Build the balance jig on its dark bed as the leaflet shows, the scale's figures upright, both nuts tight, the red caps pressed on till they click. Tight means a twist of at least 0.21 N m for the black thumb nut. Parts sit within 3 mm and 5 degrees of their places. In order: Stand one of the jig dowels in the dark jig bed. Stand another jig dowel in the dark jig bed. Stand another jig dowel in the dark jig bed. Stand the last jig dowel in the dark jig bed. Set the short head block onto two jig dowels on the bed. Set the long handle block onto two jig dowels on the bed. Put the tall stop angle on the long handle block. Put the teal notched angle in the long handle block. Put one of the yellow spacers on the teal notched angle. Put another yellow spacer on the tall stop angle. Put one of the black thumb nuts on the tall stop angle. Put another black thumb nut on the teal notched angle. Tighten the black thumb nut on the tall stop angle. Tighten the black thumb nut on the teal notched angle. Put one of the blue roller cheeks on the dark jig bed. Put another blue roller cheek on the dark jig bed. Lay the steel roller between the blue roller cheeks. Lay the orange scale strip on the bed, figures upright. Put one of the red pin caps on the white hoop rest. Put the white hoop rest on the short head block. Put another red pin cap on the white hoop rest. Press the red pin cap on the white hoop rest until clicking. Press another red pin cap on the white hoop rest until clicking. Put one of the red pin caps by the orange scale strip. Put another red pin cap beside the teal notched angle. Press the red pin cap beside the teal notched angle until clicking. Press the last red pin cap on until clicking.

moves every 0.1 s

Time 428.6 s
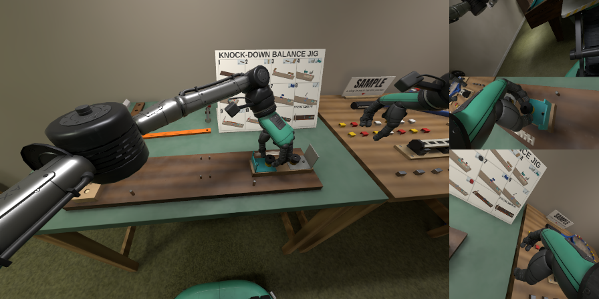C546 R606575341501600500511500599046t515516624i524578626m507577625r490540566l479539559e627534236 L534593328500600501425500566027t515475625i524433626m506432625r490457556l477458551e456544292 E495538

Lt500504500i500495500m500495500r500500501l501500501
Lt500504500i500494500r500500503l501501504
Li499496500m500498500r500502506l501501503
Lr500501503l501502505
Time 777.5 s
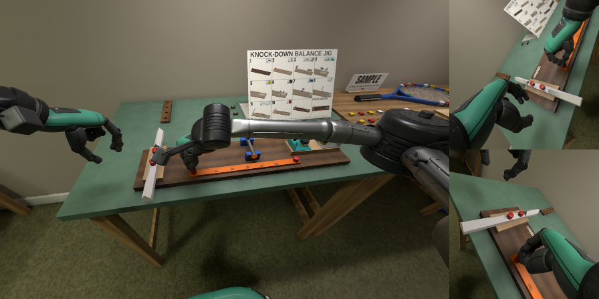C544 R477594324501600500436500577000t515545622i522554625m505552623r490542559l478541554e578548303 L429574318500600500458500409031t515476624i524430626m506430625r490460566l479461559e373539226 E490536

Rt500482503i502511501m501513502r500499504l500499503
Rt500490501i501508500m501509501r500500502l500500502
Rr500500502
Rm500502500r500500502
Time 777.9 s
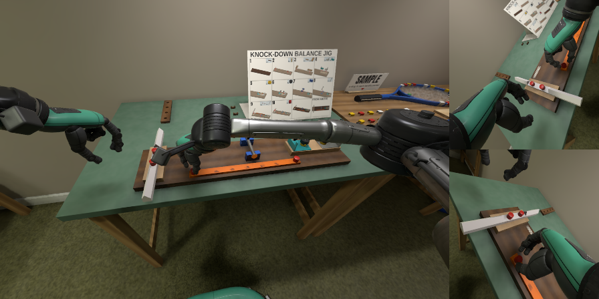C544 R477594324501600500436500577024t515527625i524566626m507566625r490541563l478540558e578548303 L429574318500600500458500409031t515476624i524430626m506430625r490460566l479461559e373539226 E490536

Rr500500502l500500501
Rr500500502l500500501
hold
hold
Rr500499501l501499501
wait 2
R501501500
R502503501
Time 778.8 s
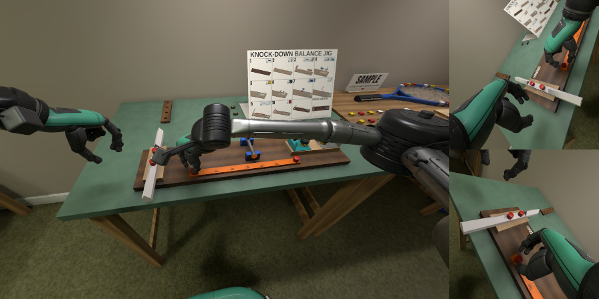C544 R477594325501600500436500577025t515527625i524566626m506567625r490540566l479539560e579548303 L429574318500600500458500409031t515476624i524430626m506430625r490460566l479461559e373539226 E490536

R502506501500500501500
R501508500
R500508499
R500508499
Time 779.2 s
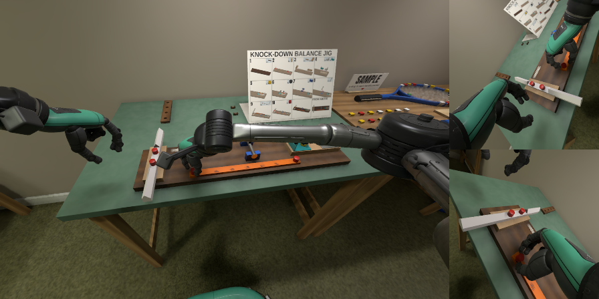C544 R477597325500600500436500577025t515527625i524566626m506567625r490540566l479539560e579549302 L429574318500600500458500409031t515476624i524430626m506430625r490460566l479461559e373539226 E490536

R500506500
R500504500
hold
hold
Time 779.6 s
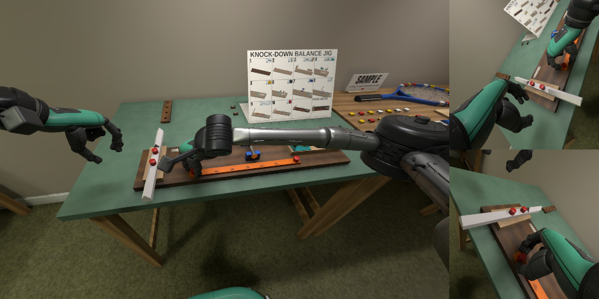C544 R477599325500600500436500577025t515527625i524566626m506567625r490540566l479539560e579550302 L429574318500600500458500409031t515476624i524430626m506430625r490460566l479461559e373539226 E490536

hold
Rt500506500i500494500m500495500
hold
Ri500493500m500495500
Rt500505500i500498499m500495500
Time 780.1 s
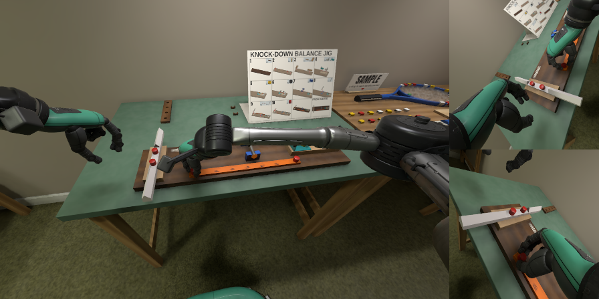C544 R477599325500600500436500577014t515533625i524560626m506562626r490540566l479539560e579550302 L429574318500600500458500409031t515476624i524430626m506430625r490460566l479461559e373539226 E490536

Rt500504499i500496499m500498499r500500499l500500499
Rt500505498m500497498r500500497l500500497
Rt500505498i499495499m500497498
Rt500504499i499497499r500500497
Rr500501498l500501498
Rr500501498
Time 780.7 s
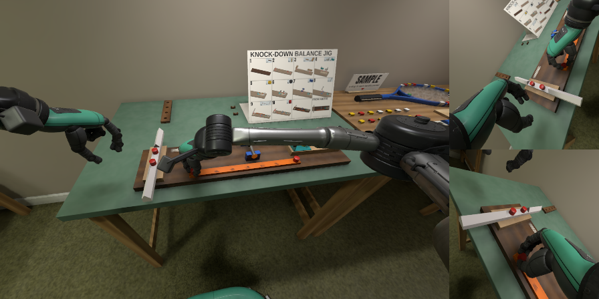C544 R477599325500600500436500577011t515534624i524559625m506561625r490540562l479540556e579550302 L429574318500600500458500409031t515476624i524430626m506430625r490460566l479461559e373539226 E490536

Rr500501498
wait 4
R500498500
hold
R500497500
hold
R500497499
Rt501505499l500500499
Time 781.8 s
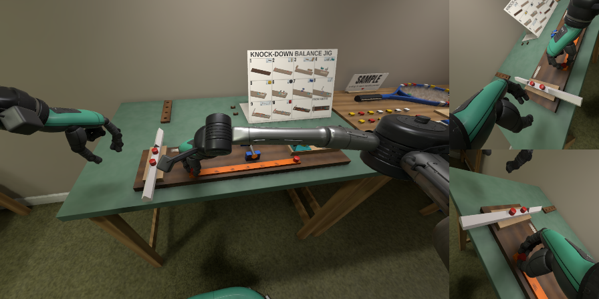C544 R477599325500600500436500577011t515534624i524559625m506561625r490541561l479540555e579550302 L429574318500600500458500409031t515476624i524430626m506430625r490460566l479461559e373539226 E490536

R500497500i500497499r500501499
Rt501506498m500496499
Rr500501499
Rr500500499l500501499
Rt500504499m500498499
Rt500501500i500499500m500499500l501500500
Rt500499500i500501500m500501500r500500501l500499501
Rt500499500i500502500m500502500
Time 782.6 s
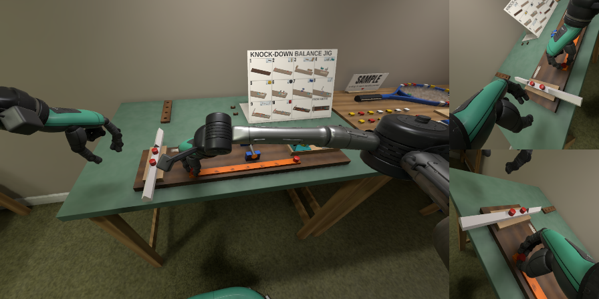C544 R477598325500600500436500577013t515533625i524559625m507562626r490542560l479540554e579550302 L429574318500600500458500409031t515476624i524430626m506430625r490460566l479461559e373539226 E490536

R501499499t500498500i500502500m500502500
Rt500498500i500503500m500503500
Rt500495500i500506500m500505500r500500501l500500501
Rt500494500i500507500m500505499r500500502l500500502
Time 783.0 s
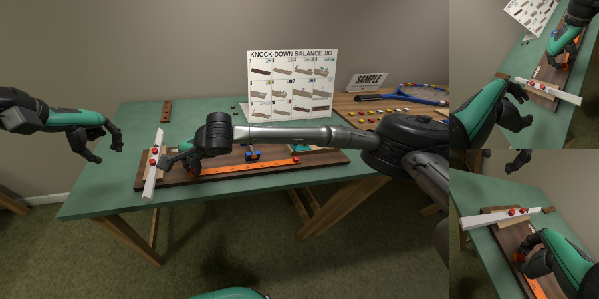C544 R477598325500600500436500577018t515530625i524563625m507565626r490542561l478540555e579549302 L429574318500600500458500409031t515476624i524430626m506430625r490460566l479461559e373539226 E490536

Rm500503499l501499503
Rr500500502
Ri499501500r500500502l501499502
Rl500500502
Rr500500502
hold
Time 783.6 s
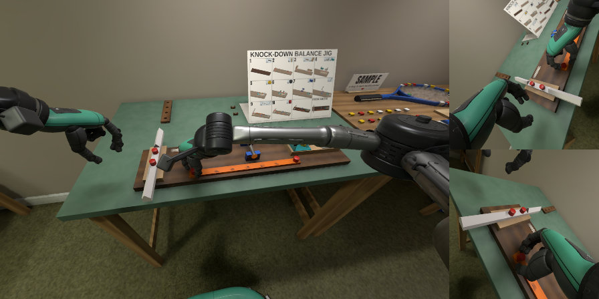C544 R478598325500600500436500577027t515526625i523568625m507568625r490542564l479539559e579550302 L429574318500600500458500409031t515476624i524430626m506430625r490460566l479461559e373539226 E490536

Rr500499501
Rr500499501
hold
R500498500t500499500i500501500m500501500 Lt500502500i500499500m500498500
R500490500 L500499498500499500500
R501481500500501500500t500497500i500502500m500503500 L499498497i500498500m500498500
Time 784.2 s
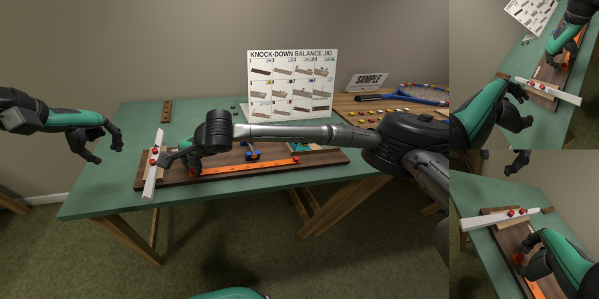C544 R477596325500600500436500577029t515525625i523569625m507569625r490540566l479539559e579549302 L429574317500600500458500409034t515478624i524429626m506429625r490460566l479461559e373539226 E490536

R506473499500502500500t500496500i500504500m500504500 L499497495500498500500t500504500i500496500m500496500
R512469499500504500500t500498500i500502500m500502500 L499496494500497500500t501502500i500498500m500498500
R519469498500506500500t500494500i500507500m500506500 L499495493500497500500t501506500i500494500m500494500
R525471498500508499500t500498500i500502500m500502500 L499495493500497500500t500502500i500499500m500499500
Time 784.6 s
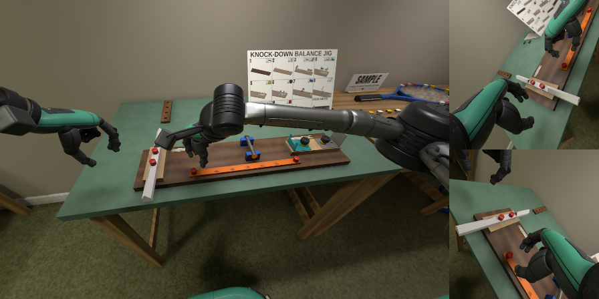C544 R484583324500600500442499581039t515520625i523574625m507574625r490540566l479539559e583544301 L428572315500600500462500408042t515482624i524424626m506424625r490460566l479461559e372539223 E490536

R530474498500508499500t500493500i500507500m500507500 L498496493500497500500t500507500i500494500m500494500
R532476498500508500500t500498500i500501500m500501500 L498496493500496500500t500502500i499499500m500499500
R534481499500508500500t500493500i500506500m500506500 L498496493500497500500t500507500i500493500m500493500
R538487499499508499500t500498500i500501500m500501500 L498496493500497500500t500501500i500499500m500499500
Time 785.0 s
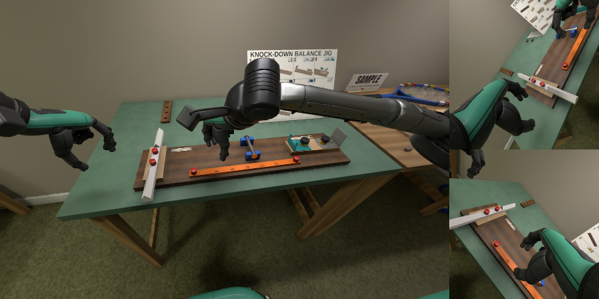C544 R497574324500600501452499588048t515515625i523579625m507579625r490540566l479539559e593539296 L427571312500600500467500406052t515487624i524420626m506420625r490460566l479461559e372538220 E490536

R539491499499507499500t500493500i500507500m500507500 L499496493500497500500t500506500i500493500m500493500
R540493499500507500500t500499500i500502500m500501500 L499496493500496500500t500502500i500498499m500498500
R540493500500507500500t500493500i500507500m500507500 L498496493500497500500t500507500i500493499m500493500
R540493500500507499500t501498500i500501500m500502500 L498496493500497500500t500502500i500499500m500499500
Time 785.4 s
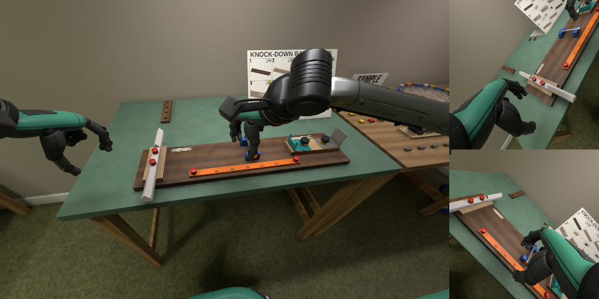C544 R514571324500600501461499592059t514510625i523584626m507584625r490540566l479539559e606538286 L426569309500600500471500404062t515492624i524415625m506414625r490460566l479461559e372537217 E490536

R539493499499507499500t501493500i500507500m500507500 L498495493499497500500t500507500i500493500m500493500
R539493499499507500500t500498500i500502500m500502500 L498495494499496500500t500502500i500498500m500498500
R539493499500506500500t500493500i500507500m500507500 L499496494500497500500t500507500i500493500m500493500
R539494499500507499500t500497500i500502500m500503500 L499497493500497500500t500502500i500498500m500498500
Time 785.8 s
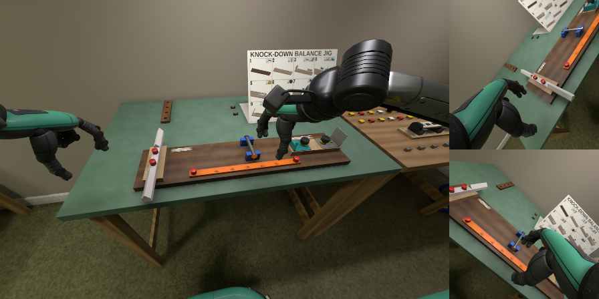C544 R531568323500600501471499596069t515505625i524589626m507589625r490540566l479539559e617536272 L426567306500600500476500403072t515497624i524409625m507409626r490460566l479461559e372536215 E490536

R540493499500507499500t500492500i500508500m500508500 L499496492500497500500t500507500i500493500m500493500
R539493500500507500500t500496500i500503500m500503500 L498496492500497500500t500503500i500498500m500498500
R535493501500506500500t500492500i500508500m500508500 L498496494500497500500t500508500i500493500m500493500
R530495500499505499500t500496500i500503500m500503500 L498497495500497500500t500503500i500498500m500497500
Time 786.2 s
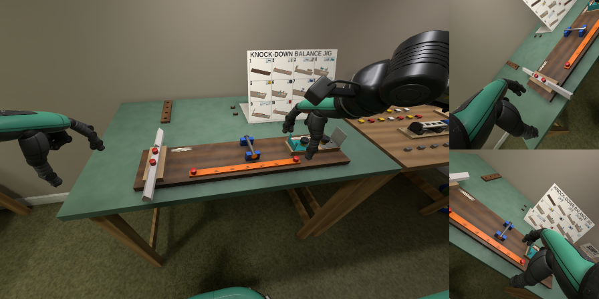C544 R545566324500600501479499598081t515499625i524595626m507595625r490540566l479539559e624535258 L425566304500600500480500402082t515502625i524405626m507405626r490460566l479461559e372535212 E490536

R524496500499504500500t500492499i500505500m499508500 L499498496t500507500i500493500m500492500
R518497500500503500500t500492498i500506499m499509500 L499498497500499500500t500508499i499495500m500491500
R510498500 Li499494499
Ri500506499 Li500496499
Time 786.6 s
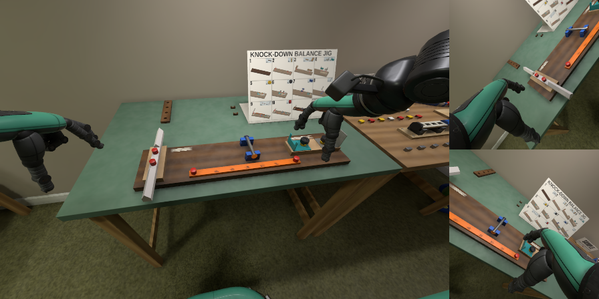C544 R553565323500600500483500599096t515489623i524603625m506606625r490540566l479539559e626534251 L425565302500600500482500402096t515511623i523396625m507394626r490460566l479461559e372535210 E490536

L500500500
hold
hold
hold
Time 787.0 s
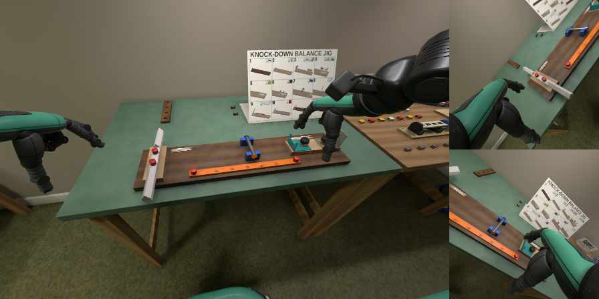C544 R553565323500600500483500599096t515488623i524606624m506606625r490540566l479539559e626534251 L425565302500600500482500402096t515512623i524394624m507394626r490460566l479461559e372535210 E490536

hold
R500500500
hold
hold
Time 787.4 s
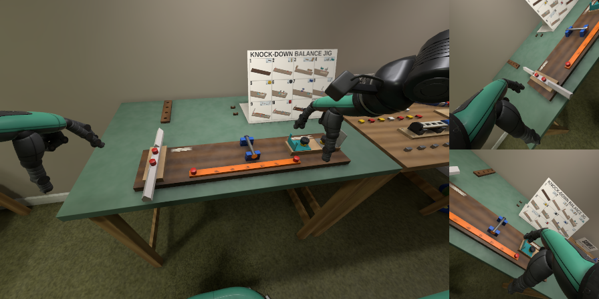C544 R553565323500600500483500599096t515488623i524606624m506606625r490540566l479539559e626534251 L425565302500600500482500402096t515512623i524394624m507394626r490460566l479461559e372535210 E490536

hold
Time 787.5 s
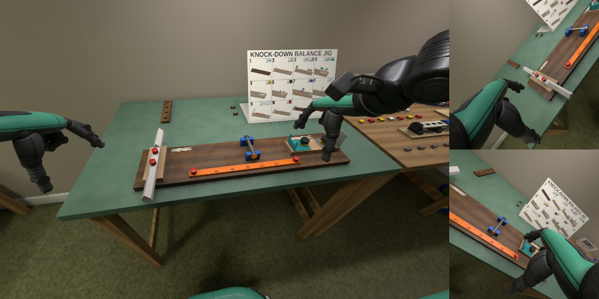C544 R553565323500600500483500599096t515488623i524606624m506606625r490540566l479539559e626534251 L425565302500600500482500402096t515512623i524394624m507394626r490460566l479461559e372535210 E490536

hold
hold
hold
hold
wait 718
done
